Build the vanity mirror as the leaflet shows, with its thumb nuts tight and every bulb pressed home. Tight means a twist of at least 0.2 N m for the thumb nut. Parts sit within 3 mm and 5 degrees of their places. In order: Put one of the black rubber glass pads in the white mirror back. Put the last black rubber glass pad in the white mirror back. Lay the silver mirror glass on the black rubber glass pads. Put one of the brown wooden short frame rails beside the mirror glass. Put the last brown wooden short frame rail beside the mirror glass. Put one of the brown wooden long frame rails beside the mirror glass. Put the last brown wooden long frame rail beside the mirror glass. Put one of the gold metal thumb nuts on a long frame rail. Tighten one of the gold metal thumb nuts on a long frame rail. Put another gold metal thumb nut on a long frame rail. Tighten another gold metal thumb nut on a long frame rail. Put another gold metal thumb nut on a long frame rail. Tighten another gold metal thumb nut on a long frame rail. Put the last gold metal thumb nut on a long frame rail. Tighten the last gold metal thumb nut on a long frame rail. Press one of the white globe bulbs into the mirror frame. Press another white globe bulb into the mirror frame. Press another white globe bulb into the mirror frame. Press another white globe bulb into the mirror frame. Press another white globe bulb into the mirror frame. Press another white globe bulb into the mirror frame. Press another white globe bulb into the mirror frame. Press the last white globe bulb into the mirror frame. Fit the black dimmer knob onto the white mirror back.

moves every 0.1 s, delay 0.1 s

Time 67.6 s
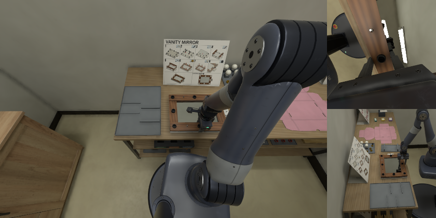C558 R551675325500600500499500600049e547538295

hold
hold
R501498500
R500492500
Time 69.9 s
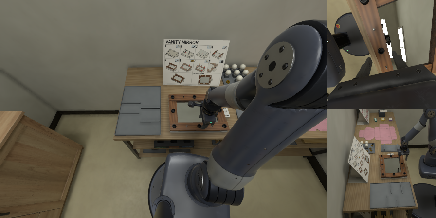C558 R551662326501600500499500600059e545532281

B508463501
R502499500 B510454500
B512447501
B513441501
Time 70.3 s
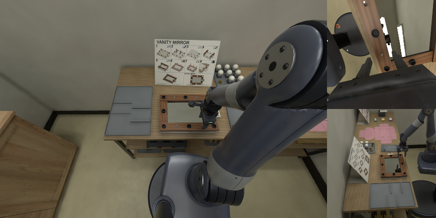C558 R551662326501600500499500600059e543532281

B513440501
B513440501
B512444501
B511450501
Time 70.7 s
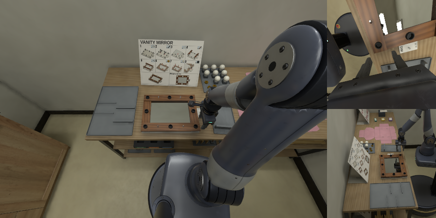C558 R551662326501600500499500600059e542532281

B509459500
B506470500
B504483500
hold
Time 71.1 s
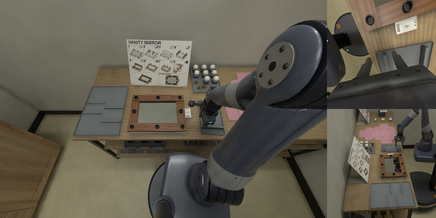C558 R550662326500600500499500600059e544532281

hold
hold
hold
hold
R501495507500494500500
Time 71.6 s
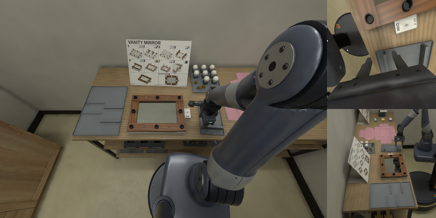C558 R551662326501600500499500600059e545532281

R502491516500485500500
R504493529500471500500
R506497540500458500477
R507499547500451500500
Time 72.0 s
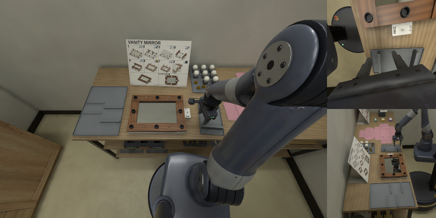C558 R551659333501600500475500597059e546532283

R508500549500448500500
R507501549500448500500
R507500549500448500500
R508499550500448500500
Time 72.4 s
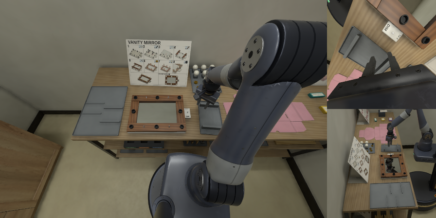C558 R554659354501600500415501552036e547539297

R509498551500448500500
R509498551501447500500
R509500550501448500500
R509501550500448500500
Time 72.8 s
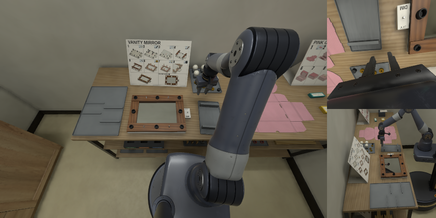C558 R558659377500600500403500475036e549548311

R508505549500450500500
R507515545501459500500
R506525538501471500500
R505526526501483500500
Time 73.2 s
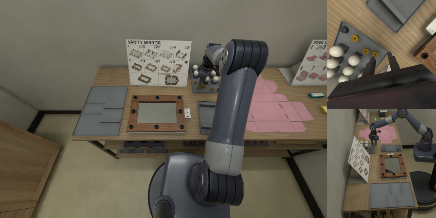C558 R561662398500600499444500417036e552563325

R503519513
R502510505501499500500
hold
hold
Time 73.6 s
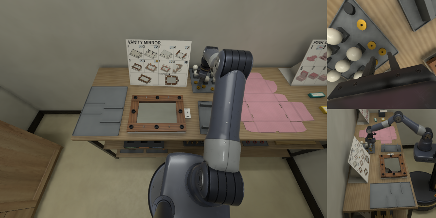C558 R563671406500600500457500410036e553573332

hold
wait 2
R500498499
hold
hold
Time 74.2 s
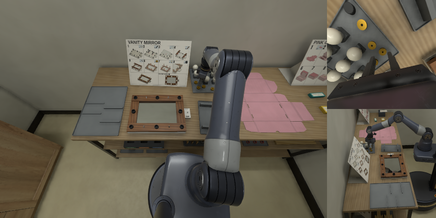C558 R563671406500600500457500410036e553573332

hold
R499508498
R499516497
R499519497
R499517498
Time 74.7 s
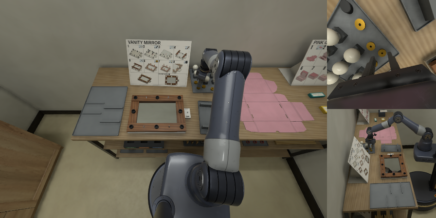C558 R562674406500600500457500410036e553574333

R499514498
R500510499
R500505499
hold
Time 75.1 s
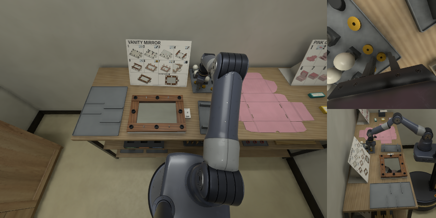C558 R562681406500600500457500410036e553577334

hold
R501499499500500500463
hold
hold
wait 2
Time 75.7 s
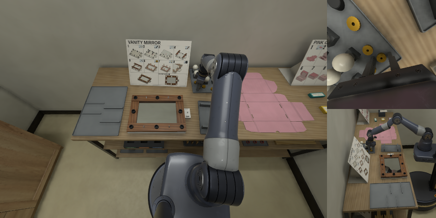C558 R562681405500600500457500410036e553577334

hold
hold
hold
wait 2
R500488499
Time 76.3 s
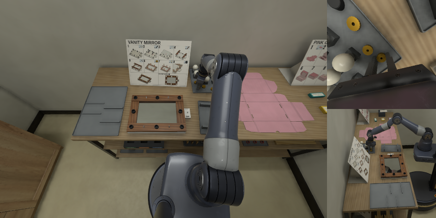C558 R562681405500600500457500410025e553577334

R499476498500499500500
R489465491500492500500
R477463481500482500500
R465475470500472500500
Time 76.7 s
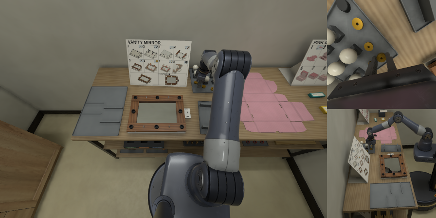C558 R560673404500600500461500408025e551571331

R457492462499465500500
R454499458499462500500
R453499456500462501500
R452498455500462501500
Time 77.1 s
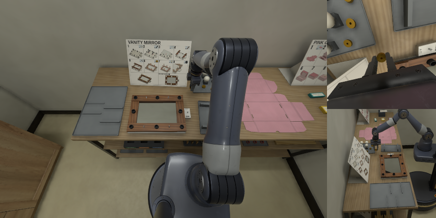C558 R543667389501600500510500401026e542557321

R453497456500462500500
R453497458499462500500
R452497458499462501500
R453499459500463501500
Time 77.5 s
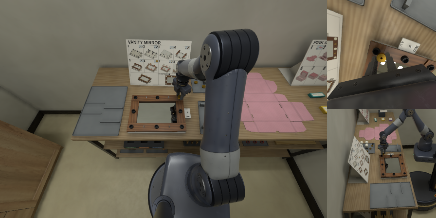C558 R521666370501600500564500423026e532548310

R453500459500462501500
R453500457499462500500
R455500457500463500500
R454500457500462501500
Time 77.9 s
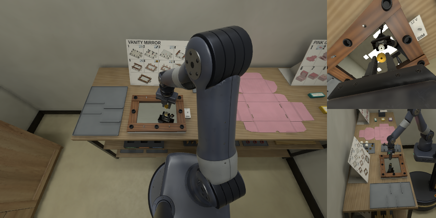C558 R500666351501600500596499471026e522543301

R454500458499462501500
R455500460499464501500
R458500463500467501500
R469499472500475501500
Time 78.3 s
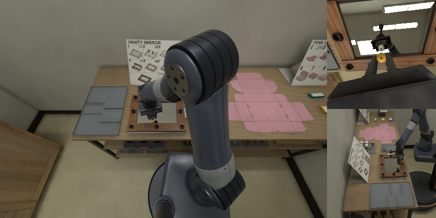C558 R480666333501600500596499528025e513541292

R479499481499483500500
R490499491499491500500
hold
hold
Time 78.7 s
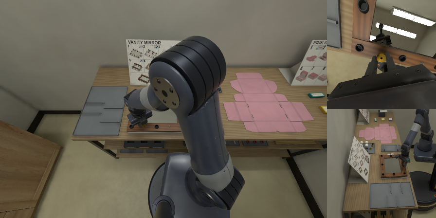C558 R470666324501600500584500554025e508541287

hold
hold
hold
R501500500
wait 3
R501502500
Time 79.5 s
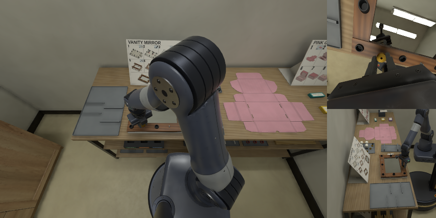C558 R470666324500600500584500554025e508541288

R502505501501500501500
R502506500
R501505500
R501505500
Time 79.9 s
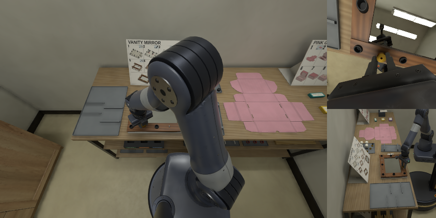C558 R471669324500600500584500554026e507542288

R501506500500504500500
R500503500500525500500
R500500500500547500500
R500499500500557501500
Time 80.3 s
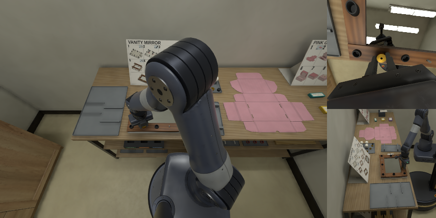C558 R471671324500600500595500530025e506543290

R500499500500559501500
R500499500500559500500
R500499500500559500500
R500499501500559501500
